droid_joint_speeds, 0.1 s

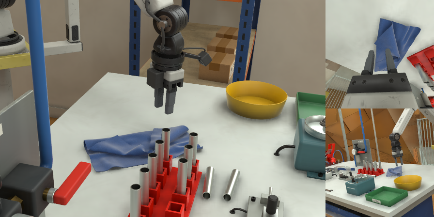R joints -33 39 97 2 47 114, 505 262 973, -4 -1 -100, 99 14 -4, 26. Camera 1230 -190 1374, -77 48 -43, 51 86 4

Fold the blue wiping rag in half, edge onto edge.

[0.08, 0.34, -0.12, 0.23, 0.14, 0.06, 0.62]
